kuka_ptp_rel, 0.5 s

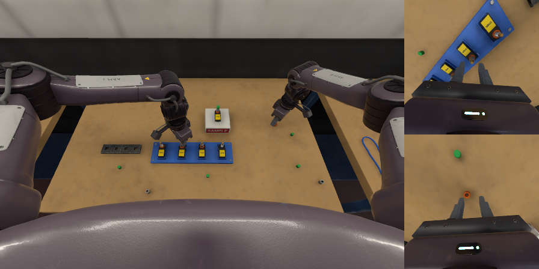R joints 81 34 -117 49 -60 14 67, 585 -362 42, 0 0 -100, -69 72 0, 35. L joints 84 26 -106 95 -72 -8 108, 451 87 98, 0 0 -100, 78 63 0, 32. Torso joints 868. Base. Head 0 60. Camera 125 -2 702, 50 0 -86, 0 -100 0

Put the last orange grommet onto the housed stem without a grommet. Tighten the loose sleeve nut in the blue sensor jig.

R: PTP_REL {A1 -1.70, A2 -2.37, A3 -1.36, A4 -5.97, A5 0.81, A6 2.80, A7 -2.97}
